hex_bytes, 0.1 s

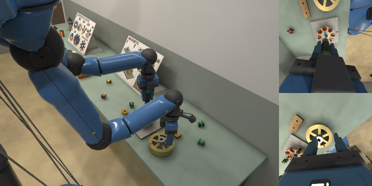R 138 723 651, 0 100 -1, -2 -1 -100, 55. L 44 632 832, 0 100 0, -96 0 -27, 30. Base. Camera 836, 0 59 81, 100 -1 0

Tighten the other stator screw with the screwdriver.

8008008008008008006B07F98088008007FFA9DFEE800800800
